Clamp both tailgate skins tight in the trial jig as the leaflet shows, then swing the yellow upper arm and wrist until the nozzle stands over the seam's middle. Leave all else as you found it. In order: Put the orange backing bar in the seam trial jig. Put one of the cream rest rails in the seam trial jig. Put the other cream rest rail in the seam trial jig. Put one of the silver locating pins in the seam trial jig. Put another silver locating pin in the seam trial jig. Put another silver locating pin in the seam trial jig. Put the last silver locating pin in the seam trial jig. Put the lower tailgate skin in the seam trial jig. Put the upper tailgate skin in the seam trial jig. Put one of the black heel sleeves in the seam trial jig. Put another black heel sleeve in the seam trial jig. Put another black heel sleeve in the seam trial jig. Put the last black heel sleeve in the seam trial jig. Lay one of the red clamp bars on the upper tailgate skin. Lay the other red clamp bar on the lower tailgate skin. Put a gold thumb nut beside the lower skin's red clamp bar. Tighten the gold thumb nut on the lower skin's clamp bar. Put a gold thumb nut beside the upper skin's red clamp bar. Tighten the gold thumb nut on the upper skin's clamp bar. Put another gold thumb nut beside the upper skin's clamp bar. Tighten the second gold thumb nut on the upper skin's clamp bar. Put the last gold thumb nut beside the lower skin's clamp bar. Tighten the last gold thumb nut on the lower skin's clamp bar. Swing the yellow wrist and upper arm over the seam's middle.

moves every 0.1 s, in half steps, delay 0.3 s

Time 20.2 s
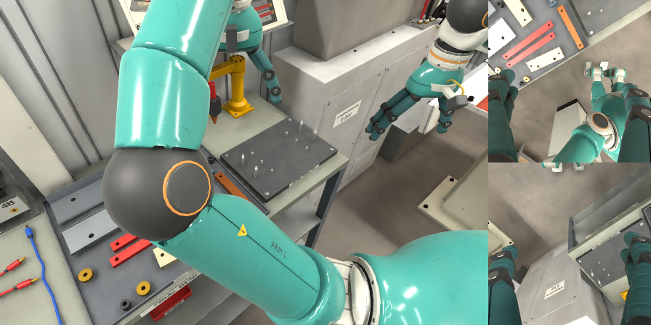C548 R586600361500600500400500492126t500425646i512574647m488574647e651576370 L497574350500600500600500508126t500575645i512426647m488426647e484552287

hold
R500494500 L500494498
R500482498e501482496 L500482498e501484496
R500466498502500500500e501464492 L500466498502500500500e501466494
R500452498e500452490 L500452498e503456496
R500444498e498450489 L501444496e506454501
R498450498e498454489 L500450498e504456501
R500456500e500456490 L500456500e502456498
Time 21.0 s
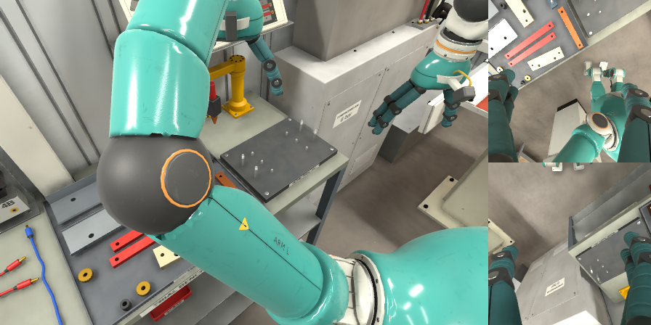C548 R586592360500600501400500492126t500425646i512574647m488574647e651569369 L497566350500600501600500508126t500575645i512426647m488426647e485546286

R500458500e502458490 L498458500e500458498
R500456500e502456490 L500456500e501456496
R500458500e502458490 L500458500e501454496
R500466502e504462490 L500466502e499454496
R499480504e505470493 L499480506e497458495
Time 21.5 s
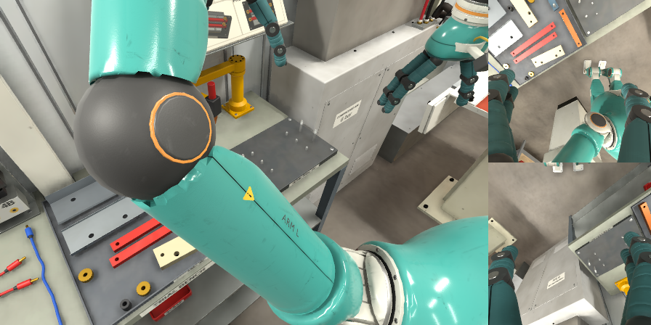C548 R586578360500600501400500492126t500425646i512574647m488574647e651557366 L497552349500600501600500508126t500575645i512426647m488426647e486534286

R499496504498500500500 L499496508498500500500e496480501
R500504502
L500504502
hold
R500496498
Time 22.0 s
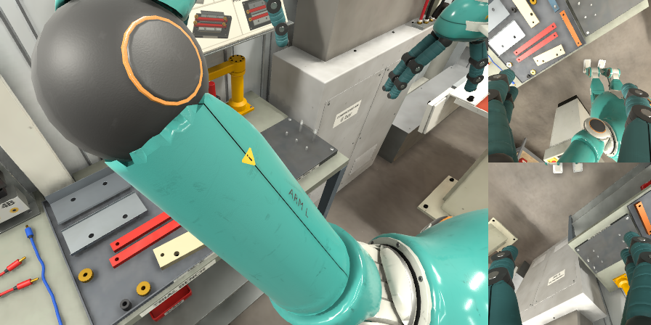C548 R586575361500600499400500492126t500425646i512574647m488574647e652551365 L497549350500600499600500508126t500575645i512426647m488426647e485526286

hold
hold
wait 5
B507499504
B520498512
B535496520
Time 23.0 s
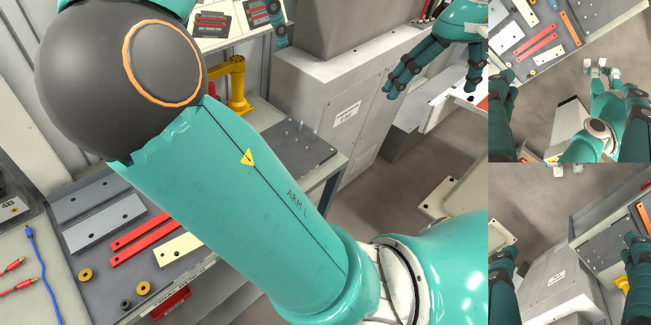C548 R586575361500600500400500492126t500425646i512574647m488574647e652551364 L497549350500600500600500508126t500575645i512426647m488426647e485526286

B546495527
L500502510 B554495532
B559495535
B560495535
B557495534
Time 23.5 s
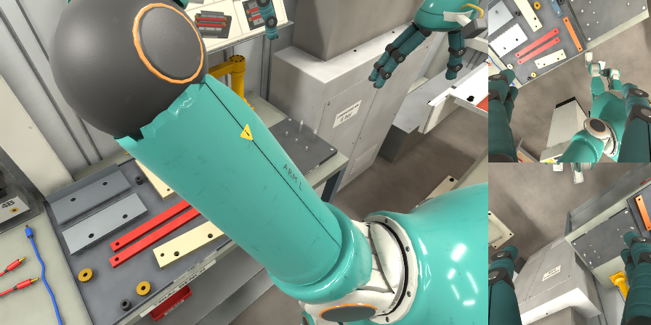C548 R580575376500600500401500485126t500425646i512574647m488574647e644551389 L492549360500600500599500515126t500575645i512426647m488426647e484526297

B552495531
B542496525
B530497517
B515498509
hold
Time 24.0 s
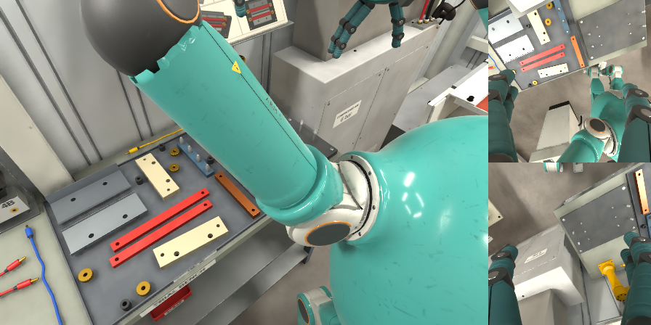C548 R565575407500600500404500472126t500425646i512574647m488574647e628551424 L480549379500600500596500528126t500575645i512426647m488426647e481526313

hold
hold
hold
hold
hold
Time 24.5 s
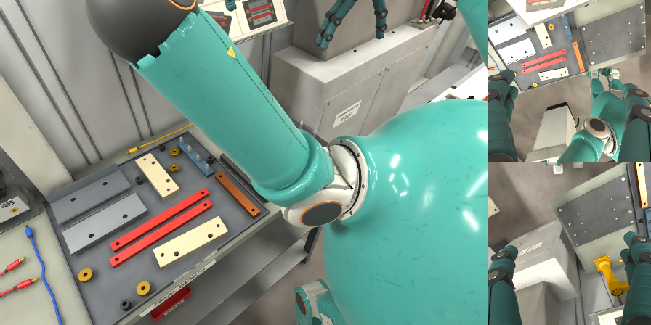C548 R563574409500600500404500471126t500425646i512574647m488574647e626551428 L478548380500600500596500529126t500575645i512426647m488426647e480526315

hold
hold
hold
hold
B496499500
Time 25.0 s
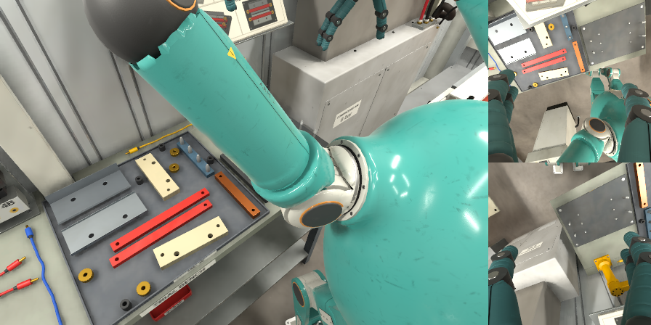C548 R563575410500600500404500471126t500425646i512574647m488574647e626551428 L478549380500600500596500529126t500575645i512426647m488426647e480526315

B487496500
B479493500
B480493500
B489496500
hold
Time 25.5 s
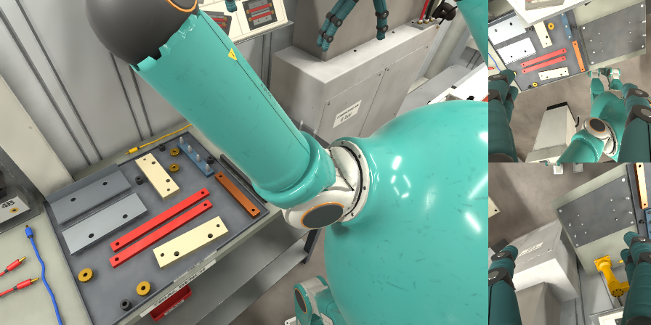C548 R564575408500600500404500471126t500425646i512574647m488574647e629551424 L479549378500600500596500529126t500575645i512426647m488426647e483526311

hold
hold
hold
hold
hold
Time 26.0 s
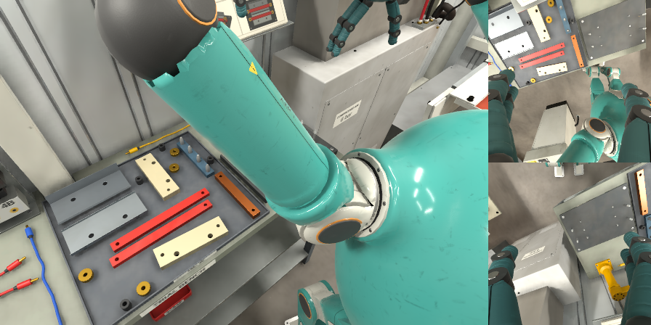C548 R567575404500600500404500471126t500425646i512574647m488574647e631551422 L482549375500600500596500529126t500575645i512426647m488426647e485526309

hold
hold
hold
R506502501502498502500 L502504498t500495500i500505500m500505500
R513506504502494502500e524496502 L502510498t500488500i500512500m500512500
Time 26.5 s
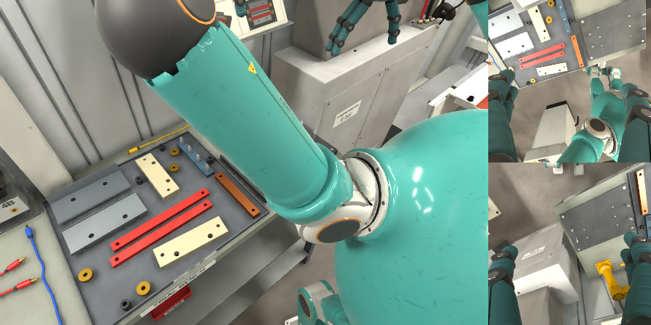C548 R567575404500600500404500471126t500425646i512574647m488574647e631551421 L483549374500600500596500529126t500575645i512426647m488426647e485526309

R525512508503488505500 L504516499500498500500t500488500i500512500m500512500
R536516512507484507500 L507522497500496500500t500490500i500511500m500511500
R546522516508480510500 L509530493500494500500t500493500i500511500m500511500
R550522517508478512500 L512532492t500494500i500511500m500511500
R548524516508476512500 L512532492500496500500t500495500i500511500m500511500
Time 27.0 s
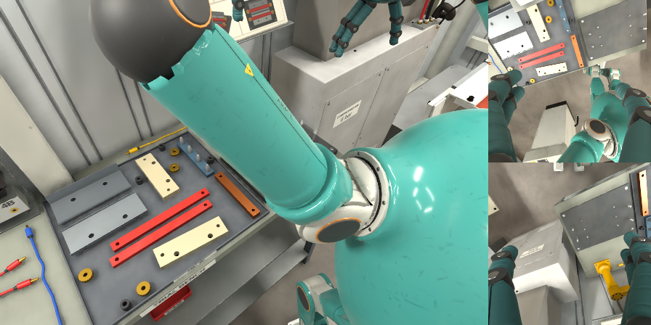C548 R572577405496600503407498463126t500425646i512574647m488574647e638552423 L484552373500600500595500531106t500563646i512439647m488439647e483527307

R546524516508476512500 L509532493500494500500t500494500i500511500m500511500
R546526516508478512500 L509532493500494500500t500493500i500511500m500511500
R548526516508478510500 L511532494500496500500t500492500i500511500m500511500
R548524516508476512500 L513534494500496500500t500491500i500505500m500505500
R546524514508476512500 L513534494500496500500t500491500i500504500m500504500
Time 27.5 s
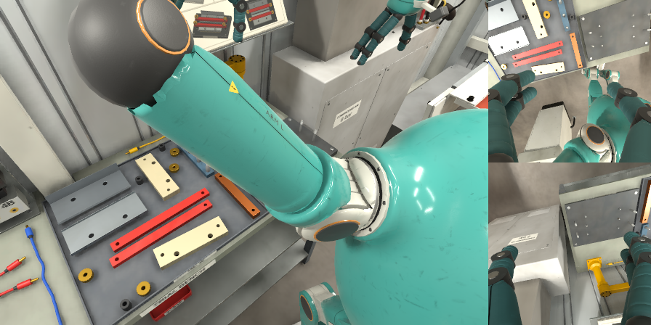C548 R585584410483598509418491444126t500425646i512574647m488574647e657561426 L487561371500600500594500535081t500554646i512455647m488455647e479531303

R549524513508476512500 L512532492500494500500t500491500
R550524515510476510500e588530471 L510530492500494498500t500500499i500503500m500503500
R550524517510478510500 L510532492t500488498i500513498m500513498
R548526516508478512500 L512534492500496500500t500498500i500502500m500502500
R548528516508476512500 L512532492500494500500t500484498i500509499m500509499
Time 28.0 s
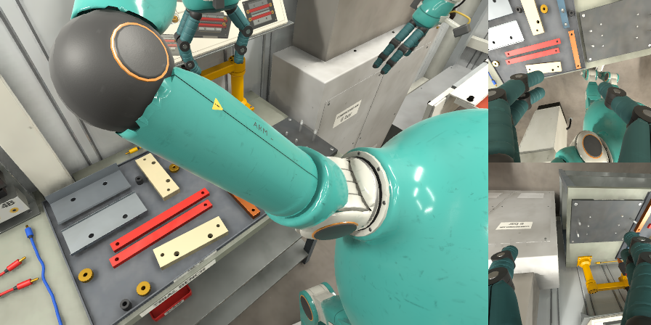C548 R598590414470595512434489426126t500425646i512574647m488574647e679571421 L490570370500600500592500540063t500542646i512462647m488462647e475535300

R546534514508476512500 L511532494498494500500t500502501i500494501m500494501
R540536513508480514500 L511530494i500495500m500495500
R534538514507484516500 L511528496500496500500
R528534513508488514500 L509526495500496500500t500503500
R521528508506490511500 L507520495500496500500
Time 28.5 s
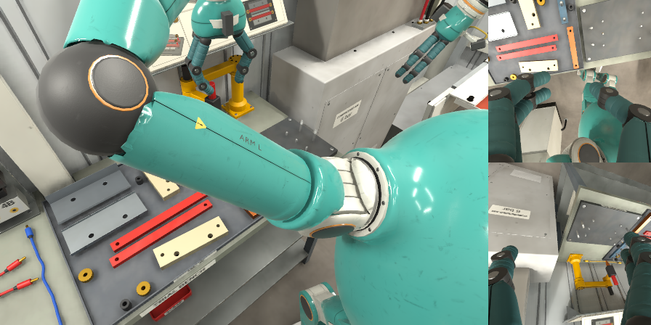C548 R609598418458590512451488413126t500425646i512574647m488574647e703578406 L493578368500600500590500543049t500534645i512467647m488467647e472539299

R517526507505490509500 L505516495
R517526507505490509500e528508458 L503518494500498500500
R523532510508488514500e524580480 L505524495500496500500
R530544515509486516500e519642487 L510530492500496500500e490512496
R535552520509486518500 L512532492500496500500e490508496
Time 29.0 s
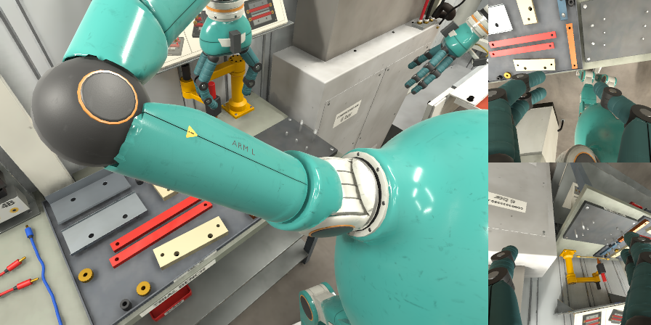C548 R615606421447584511463489408126t500425646i512574647m488574647e715577390 L495584367500600500589500546059t500539646i512463646m488463646e469543298

R533552518509484518500 L514532492500496500500e490510498
R534556516509484518500 L510536492498496500500e489518504
R535552518509484518500 L509526495500496500500e491514503
R533550518509484518500 L509518497500496500500
R530550515511482518500 L507512497
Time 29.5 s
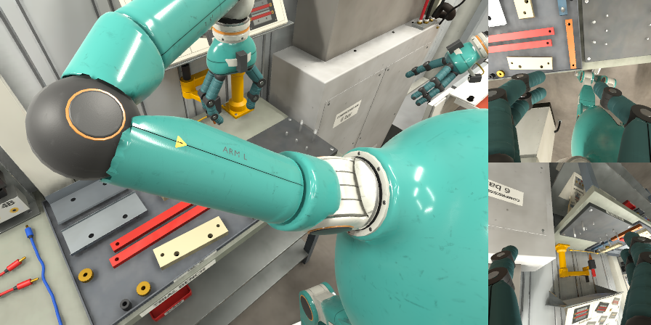C548 R624619426431572509480492402126t500425646i512574647m488574647e718612381 L498594364500600500587500550059t500539646i512463646m488463646e466547298

R526546513509484516500 L502506498
R522540512507486516500
R517530509506490511500
R511518504503494507500
R506508501502498502500
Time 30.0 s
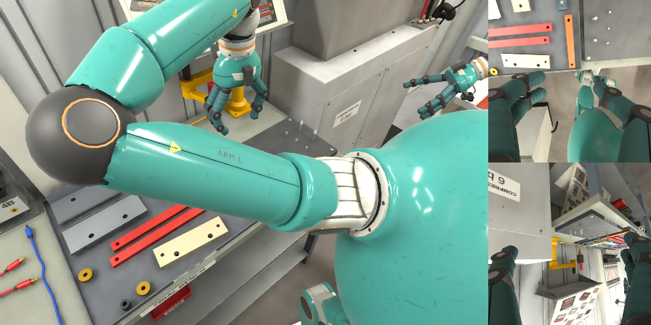C548 R631631430420559503494498400126t500425646i512574647m488574647e715630371 L499597364500600500586500551059t500539646i512463646m488463646e465548298

hold
hold
hold
L498504500
L494514501500498500500
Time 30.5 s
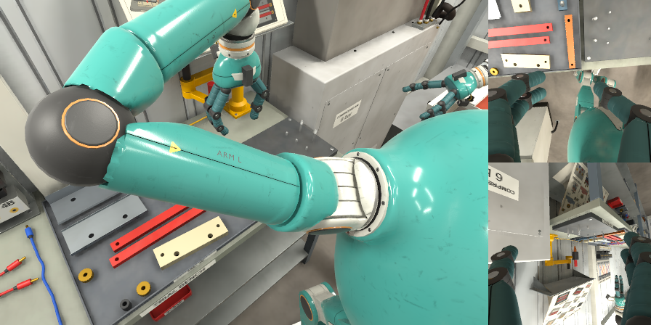C548 R633634430417556502498500400126t500425646i512574647m488574647e714633369 L499597364500600500586500551059t500539646i512463646m488463646e465548298

L487528504498498502500e482526511
L481546507496498501500e475542518
L476562510496496501500
L476574510498494502500
L480582509498494502500e461592528
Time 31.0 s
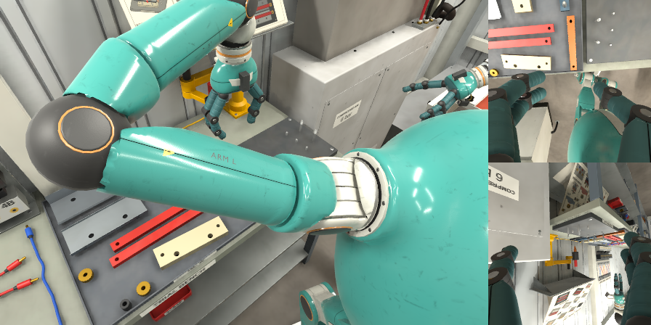C548 R633634430417556502498500400126t500425646i512574647m488574647e714633369 L496605365500600498585501553059t500539646i512463646m488463646e461554301

L484592509500494502500e467600527
L492596509500494502500e476600522
L503594507502494500500e484602520
L511586506502494500500e491600517
L515572507504494501500e498590514
